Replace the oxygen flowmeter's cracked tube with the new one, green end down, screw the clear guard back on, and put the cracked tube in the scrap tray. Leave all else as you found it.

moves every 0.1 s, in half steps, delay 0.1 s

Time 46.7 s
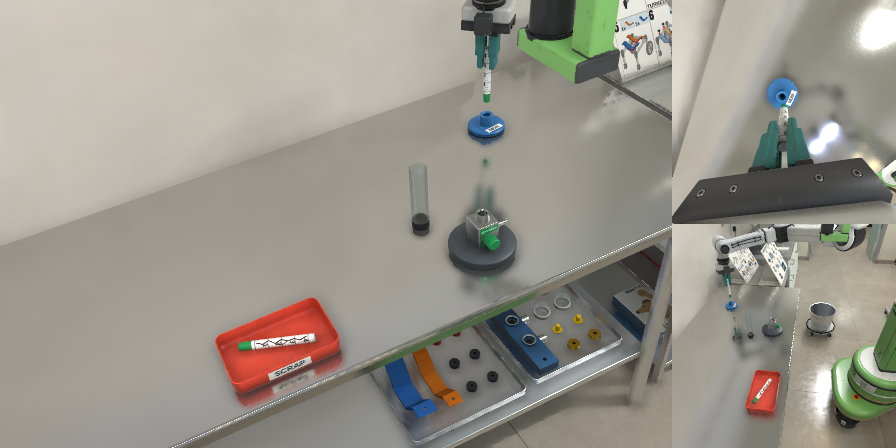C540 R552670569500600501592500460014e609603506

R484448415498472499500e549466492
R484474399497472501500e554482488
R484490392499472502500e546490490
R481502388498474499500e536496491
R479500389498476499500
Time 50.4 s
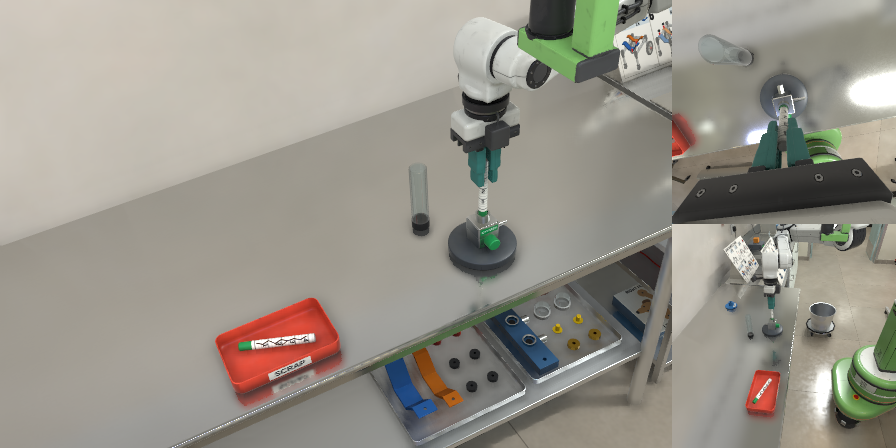C540 R536674478500600500593500537014e617604504

hold
hold
R502500501500500500518
hold
hold
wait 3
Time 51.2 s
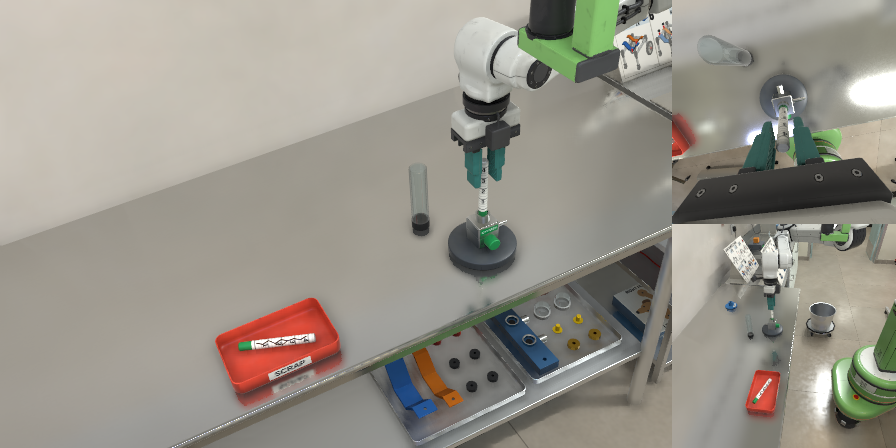C540 R536674479500600500593500537032e617604504

R501496498500498500528
R501478498500496500500
R497452501500492500500
R488430509500486500500
R475422515500482500500
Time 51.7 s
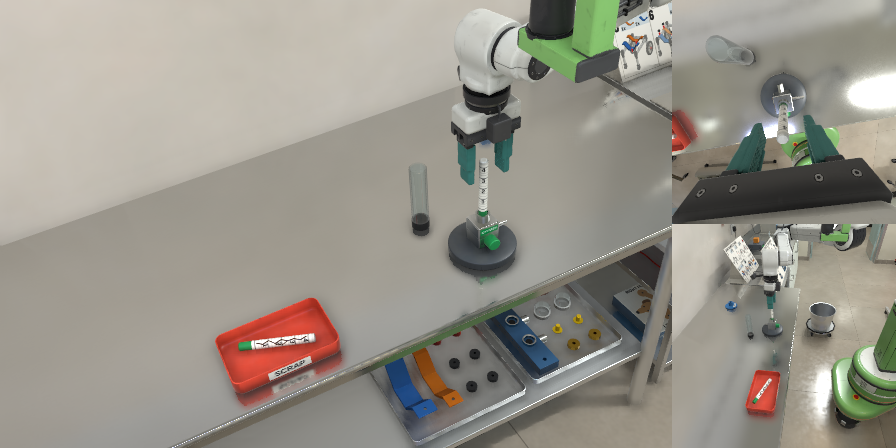C540 R536669479500600500592500540059e617600504

R448448532500480500500
R423484549500480500500
R414508560500482500500e425500508
R416514561500482500500
R431534552500480500500
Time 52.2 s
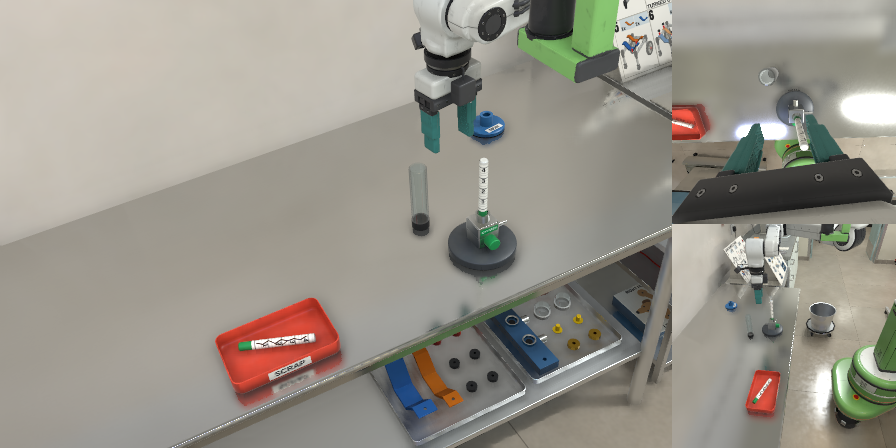C540 R518659490500600500582500557060e601594507

R452560536500480500500
R476562520502486501500
R493548508502490501500
R502528501
hold
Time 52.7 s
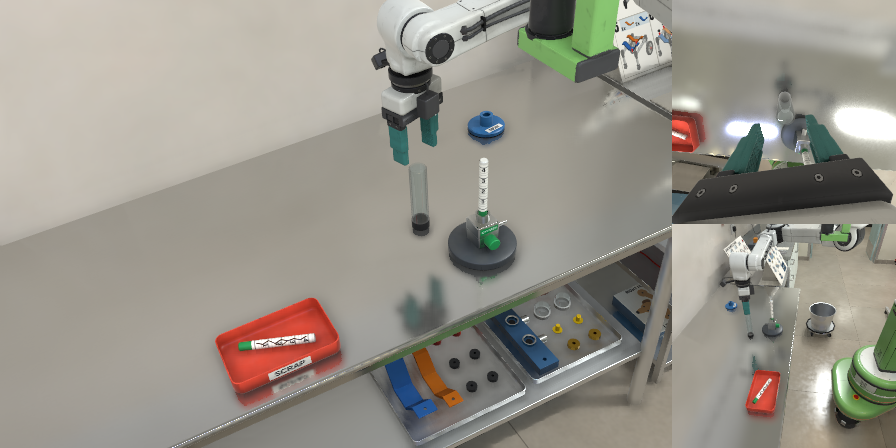C540 R510672497501600500574500568060e594602506

hold
R500500500
R500502500502500501491
R500516500
R502536501e498514499
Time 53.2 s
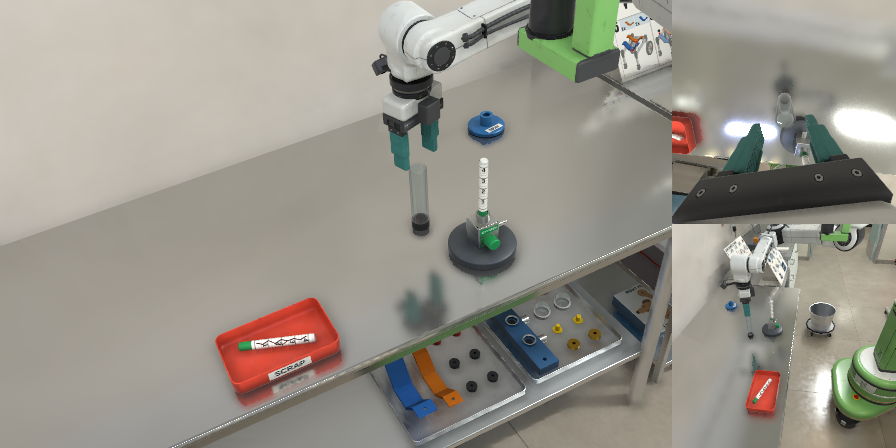C540 R510673497500600501574499568060e594603506

R502550501
R501552503
R502552501
R500552500
R498544499
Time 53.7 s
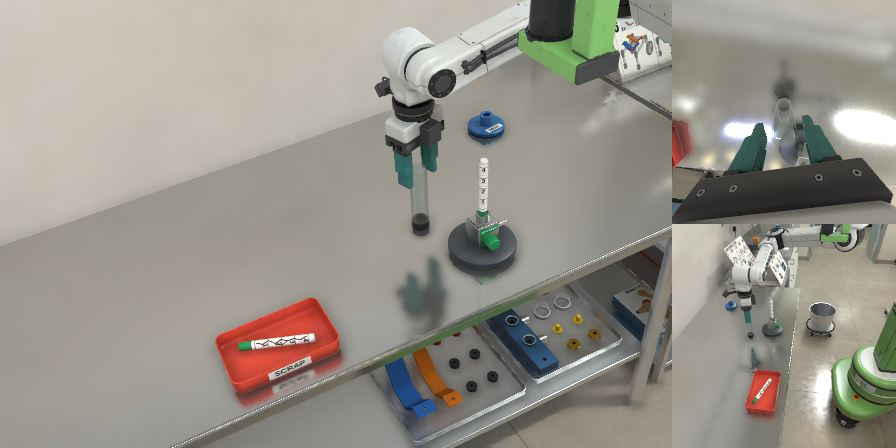C540 R510687498500600500574499568051e593610505

R500534500
R502520501
R500508500
hold
R500498500500500500475
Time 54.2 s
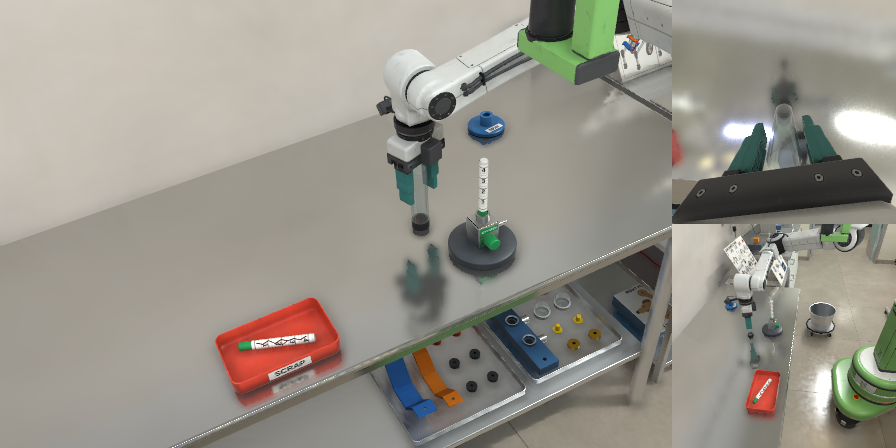C540 R510693498500600501574499568051e593614505

hold
hold
hold
hold
hold
hold
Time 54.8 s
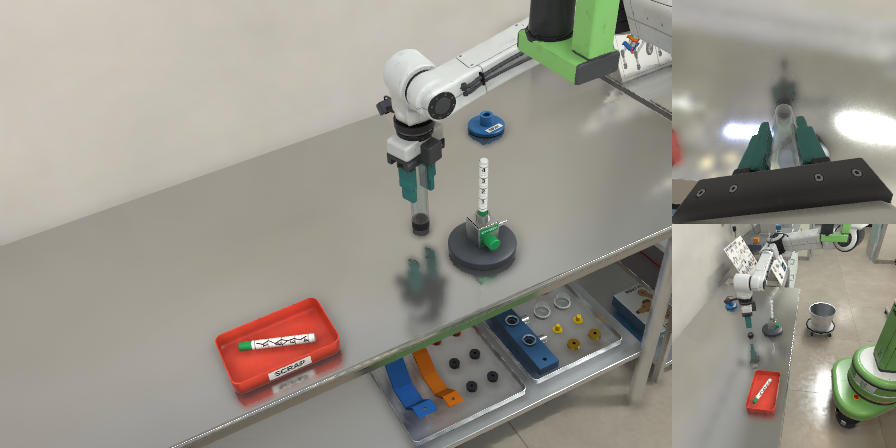C540 R510693498500600501574499568033e593613505

hold
hold
R500500500500500500504
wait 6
R501476498
R501448498500498500500e506464506
R501418498500494500500e506446509
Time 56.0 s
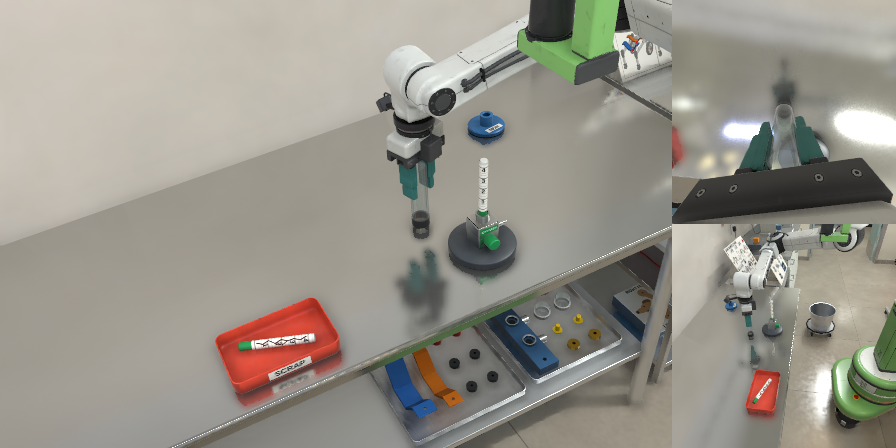C540 R510688498500600501573500568033e594610505

R501402498500490500500e506440509
R503396499500490500500e509438508
R503394502498490499500e509436505
R500392500498488499500e505438503
R497392501500488500500e503434499
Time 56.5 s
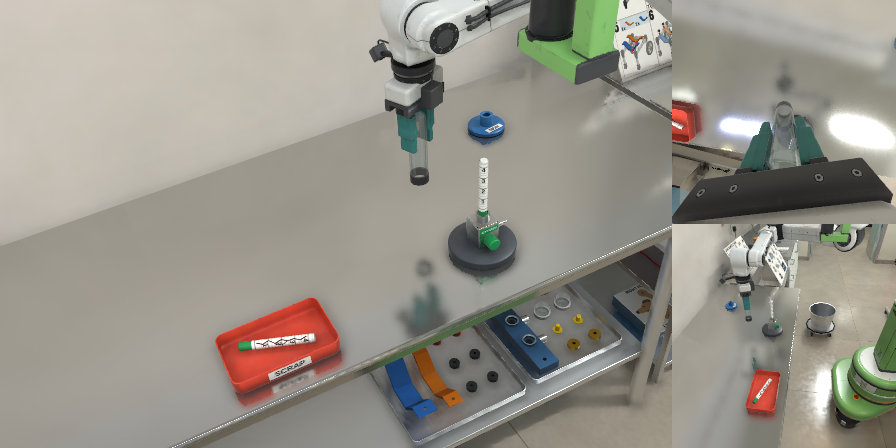C540 R510660498500600500566500575033e596593507

R501394498500488500500e504438498
R511398493498488499500e512442496
R536416475498488499500e531450495
R559442456500486500500e553464494
R575470445500488500500e567480494
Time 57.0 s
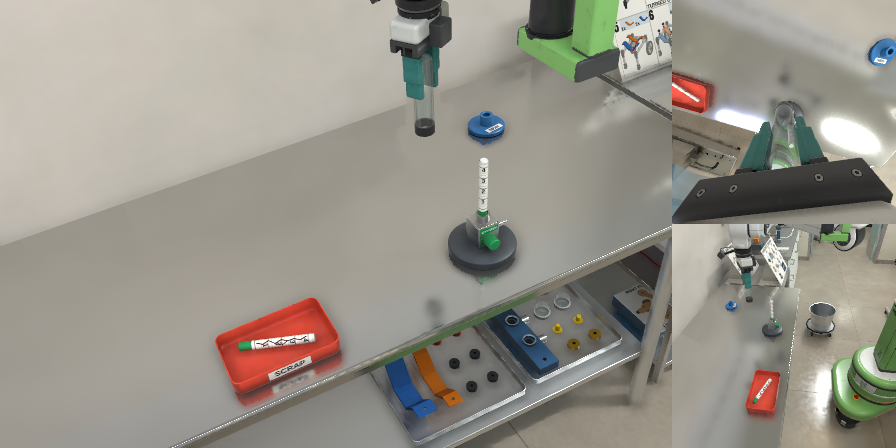C540 R517636493499600501557500582033e603579506

R584492439498490499500e571494491
R579504443498490499500e565500490
R568510450498492499500e555504491
R541522467498494499500
R519530484
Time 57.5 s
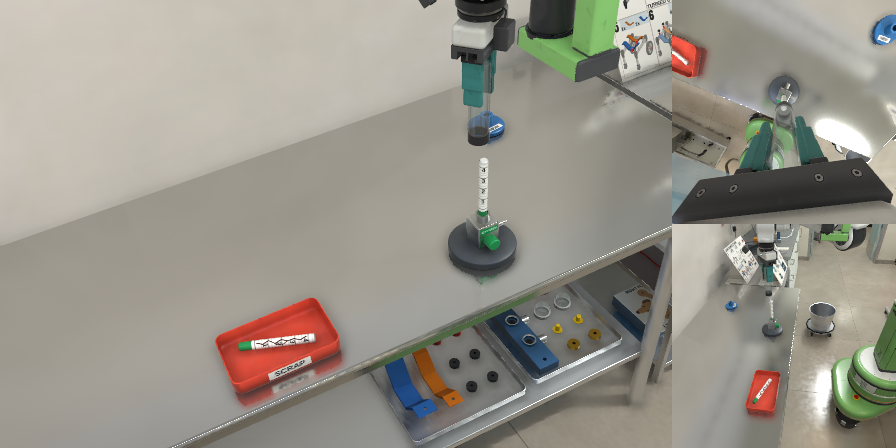C540 R535637479499600500550500587033e618579504

R506524494
hold
R501500498
hold
R500502500
R495518501500494500500
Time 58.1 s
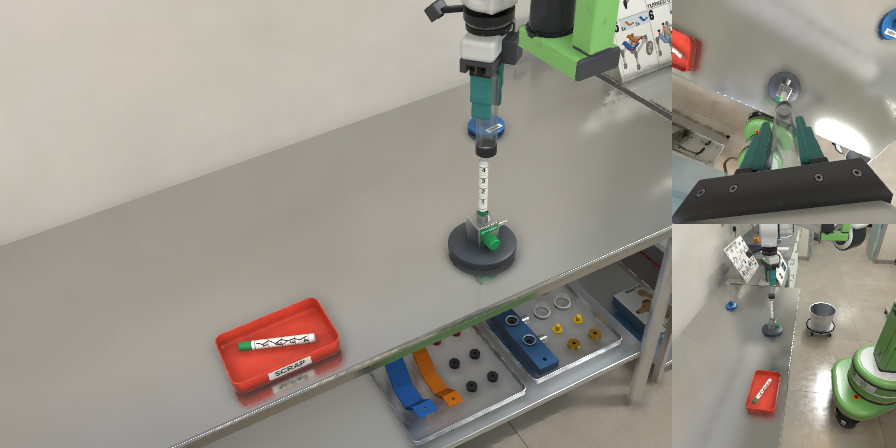C540 R536641478500600500550500587033e619582504

R489536503500486500500
R492556502502480501500
R497570501502476501500e493544503
R501578498500474500500e496546502
R501576498500474500500
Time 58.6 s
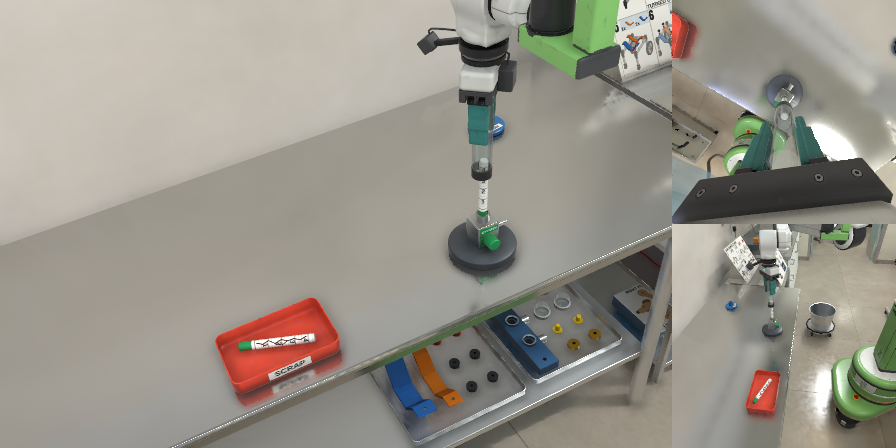C540 R535657479500600500533500594033e616592505

R501566498502480501500
R503554499502488501500
R500544500500494500500
R499534502
R500518500
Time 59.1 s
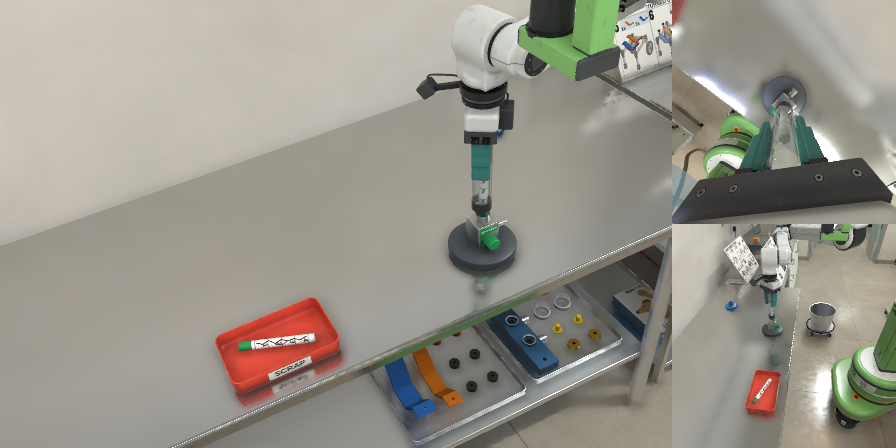C540 R535670479500600500522500598033e616600505

hold
hold
hold
R501500498
R503502499
R503504499
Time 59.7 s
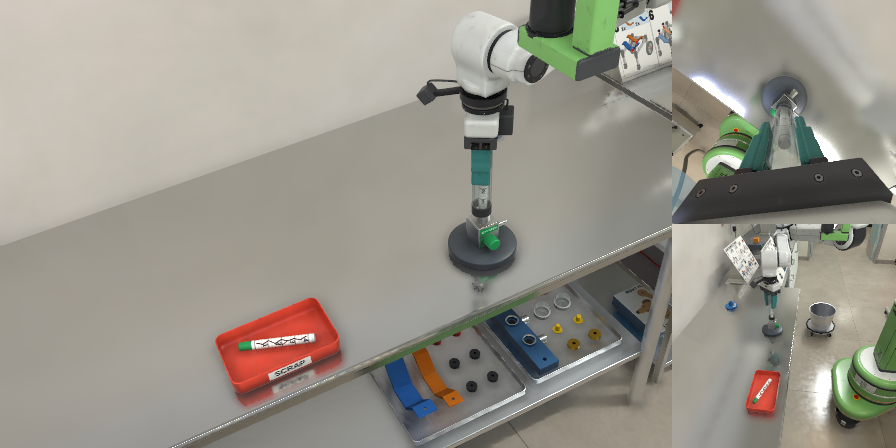C540 R535672479500600500522500597033e616602504

R503504499
R500506500
R500510500
R500512500
R500512500
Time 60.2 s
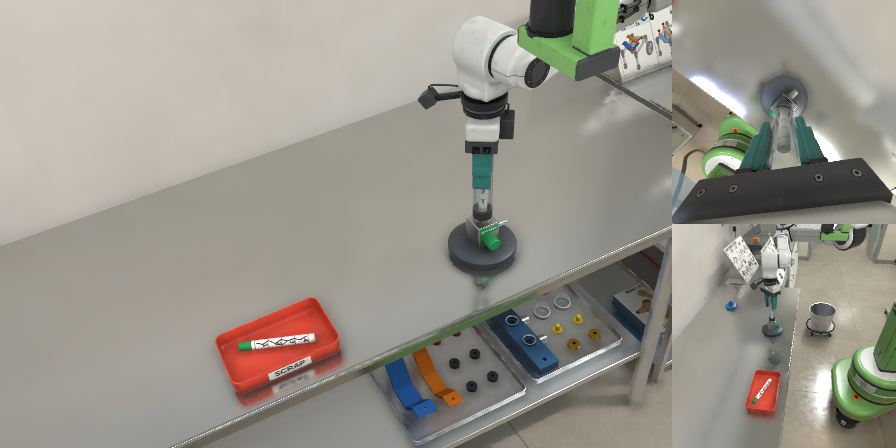C540 R535674479500600500522500597033e617603504

R500498500
hold
hold
hold
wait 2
R498500499500544500500
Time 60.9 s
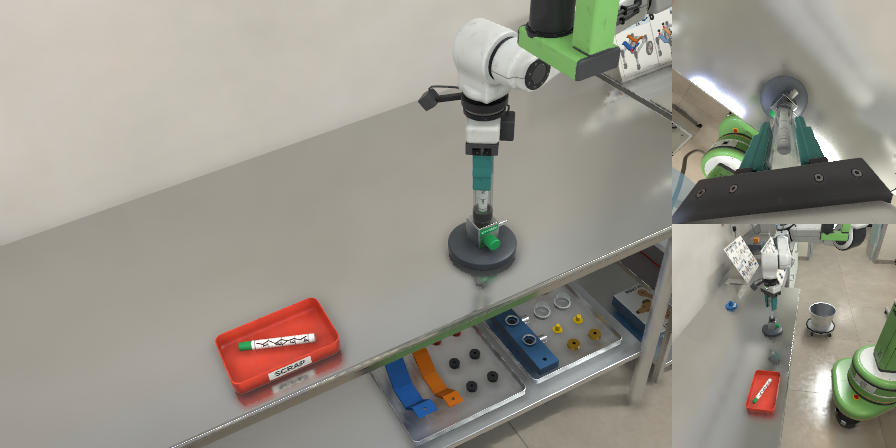C540 R535674479500600500522500597033e617604504

R498500499500590500500
R500502500500608500500
R500502500500610500500
R498502499500612500500
R499502497500612500500
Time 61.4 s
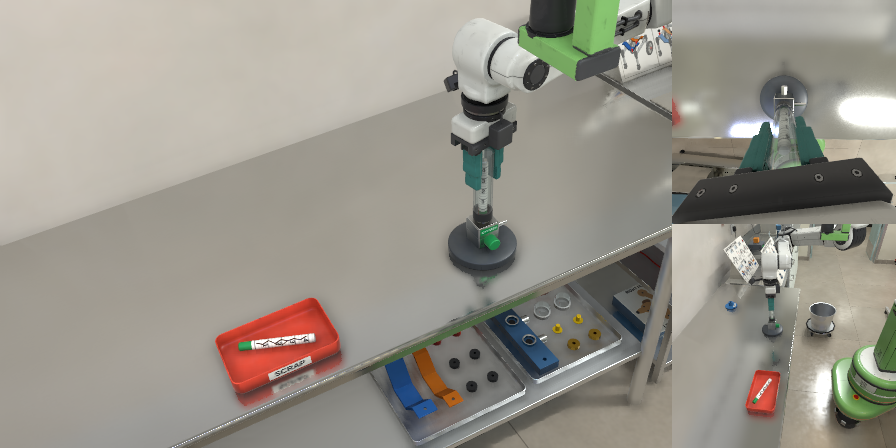C540 R535674479500600500592500540033e618613502

R498502499500610500500
R498502499500610500500
R498500499502612501500
R497500498502612501500e498536487
R497500498502610501500e498504499
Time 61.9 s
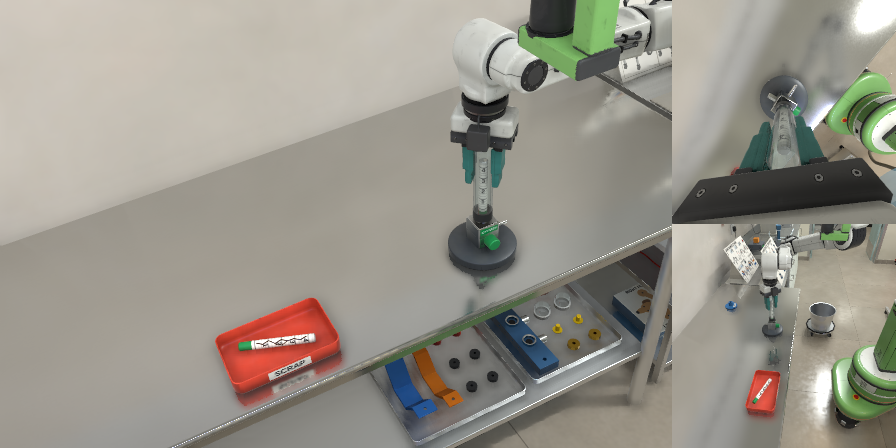C540 R536674479501600500581500442033e618624499

R497500498501610503500e499498502
R498500499501610503500e501498503
R497500498502610501500e499498502
R496500500502610501500e497504498
R496500500501612503500e499496502
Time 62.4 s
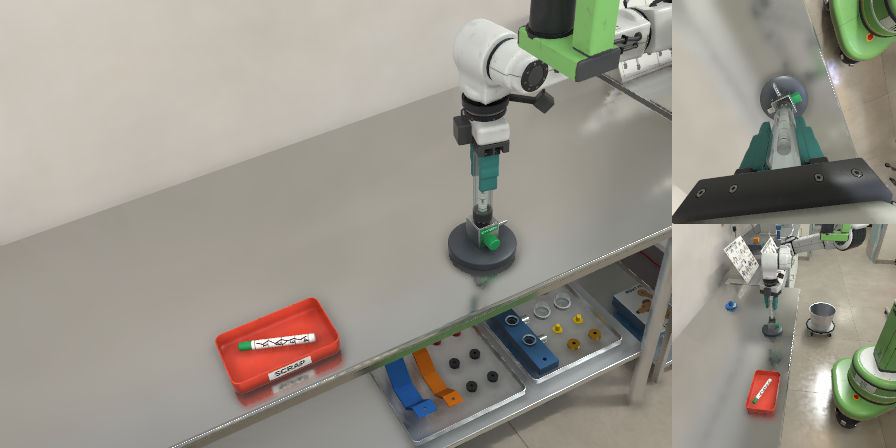C540 R536675479501600500493500400033e618623499

R496500500501612503500e498506499
R496500500502610501500e497504498
R496500500502610501500e497502498
R496500500502612501500e498506499
R496500500502612501500e498496503
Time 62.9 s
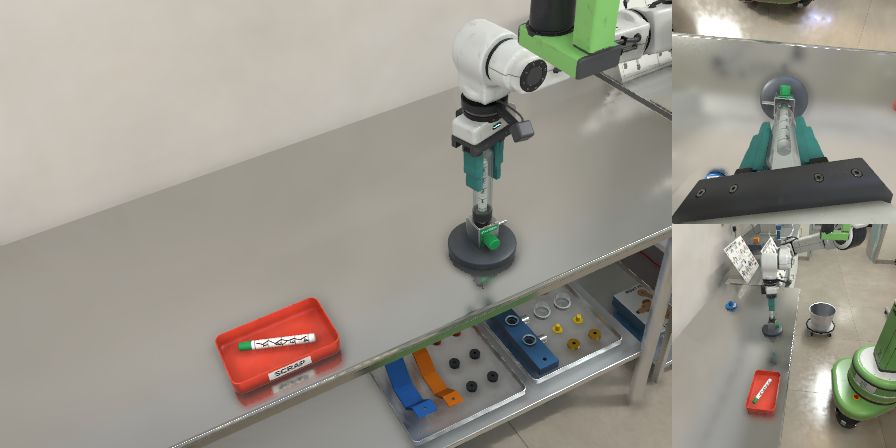C540 R535675478501600500411500454033e618624499

R496500500502610501500e498504499
R497500501502610501500e499494502
R497500501502604501514e501496503
R497500501502566501509e500502500
hold
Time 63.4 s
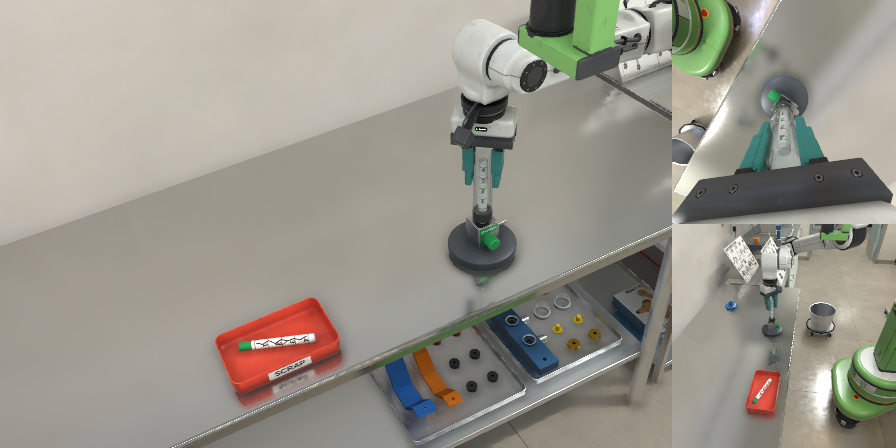C540 R535675478500600500408500540033e618624499

hold
hold
hold
R500498500500492500500
R500498500500456500500
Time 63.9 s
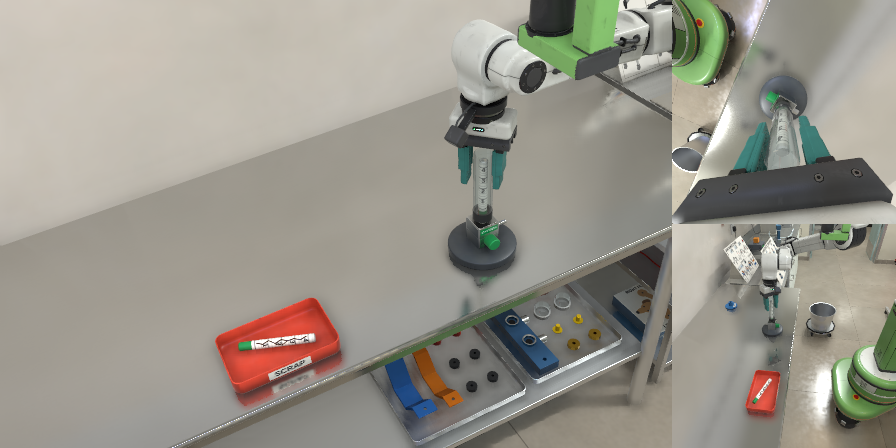C540 R535675478500600500408500540042e618623499

R500500500500414500500
R503500499500394500500e499460513
R500498500500390500500e498456515
R500498500500390500500e495458511
R501498498500392500500e498462508
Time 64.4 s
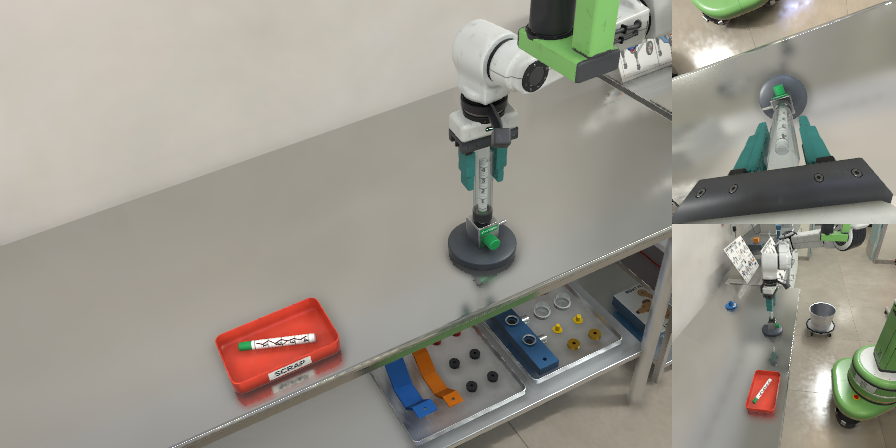C540 R535675479500600501408500460042e618616502

R503498499500392500500e496462507
R500500500500390500500e493464508
R500500500501390498500e493464508
R500498500501390498500e491466506
R500498500500390500500e494466506
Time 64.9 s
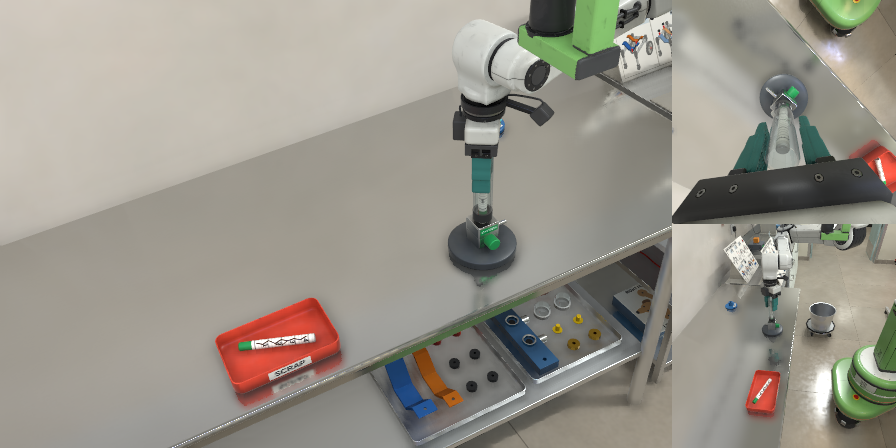C540 R535675478500600501497501400042e616604504

R500500500500390500500e492466505
R500498500500390500500e491466504
R502500501500392500500e493464503
R502500501498392499500e491468504
R498498499500390500500e489470503
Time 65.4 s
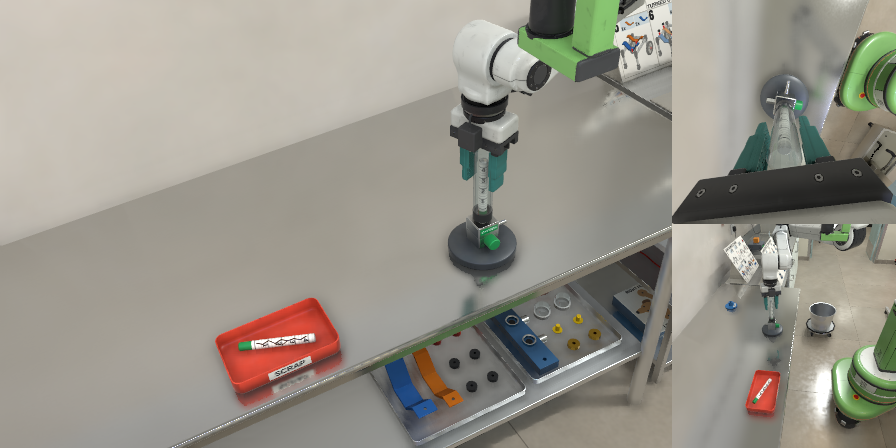C540 R535675479500600500584500445042e614595505

R498498499500390500500
R500500500500390500500
R500500500500390500500
R500498500500390500500e488466500
R500498500500392500500e487466499
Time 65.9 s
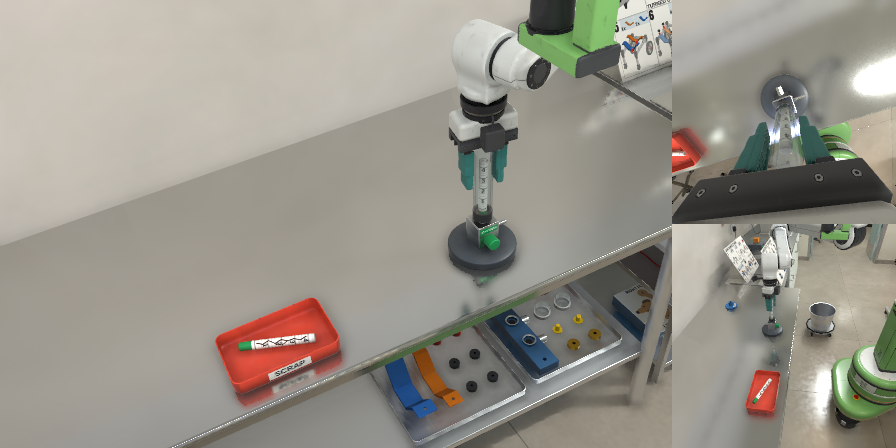C540 R535675479500600500590500544042e611587506

R500500500500392500500e491470499
R501500498500390500500e489470498
R500498500500398500500e489472498
R500498500500436500500
R500500500500476500500
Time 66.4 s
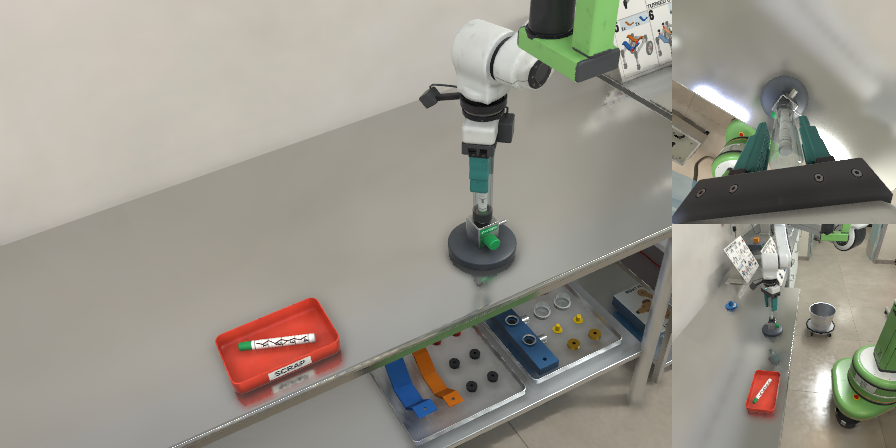C540 R535674479500600500526500596042e609580505

hold
R500498500500500500482
hold
hold
hold
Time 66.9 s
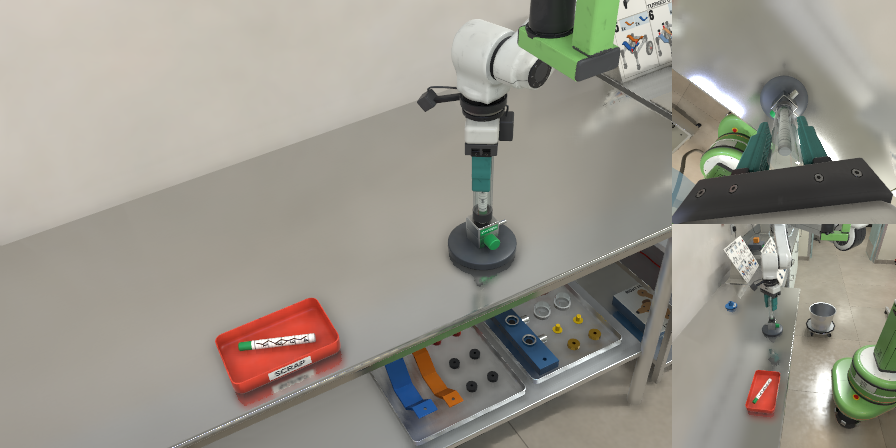C540 R535674479500600500521500598034e608579505

hold
hold
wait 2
R501500498500546500500
R501500498500592500500
R501500498500610500500e511528502
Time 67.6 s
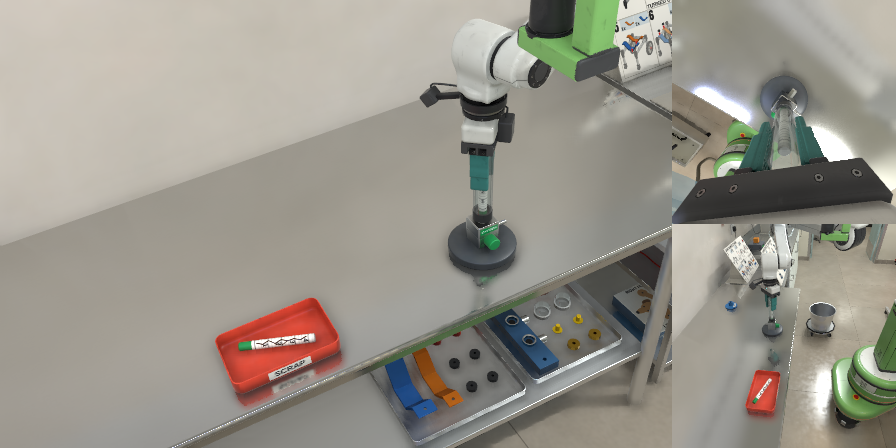C540 R535674479500600500552500585033e610582506

R499500497500610500500e511528502
R499500497500610500500e509530501
R499500497500610500500e513530501
R499500497500612500500e509530501
R499500497502612501500e509532501
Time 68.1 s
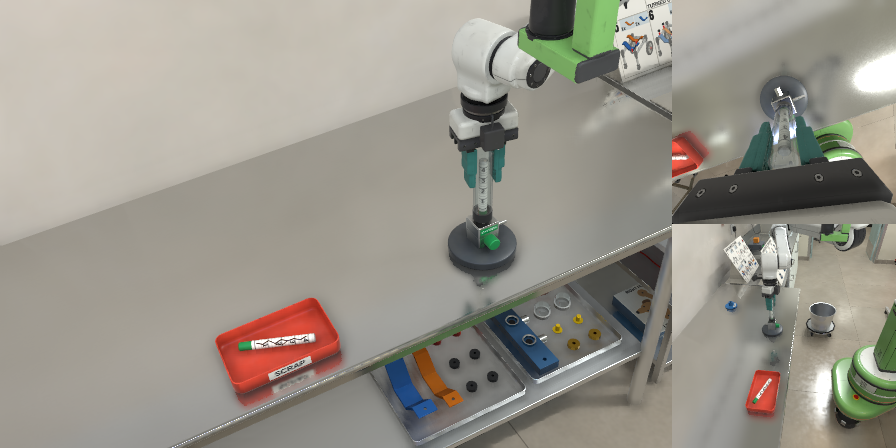C540 R535675479500600500599500510033e612588506

R498502496500610500500e510534499
R497502498499610502500e511538497
R497502498501610503500e507536497
R497502498501612503500e505536496
R497502498501612503500e508538495
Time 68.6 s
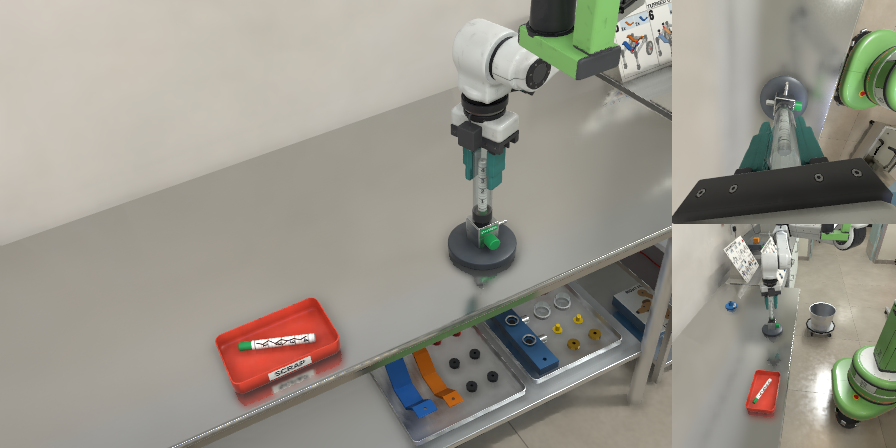C540 R536675479501600500552500414033e615598505

R496502500501610503500e508538495
R496502500501610503500e506540494
R496502500502612501500e506540494
R496502500502612501500e504540493
R495502501501610503500e505540491
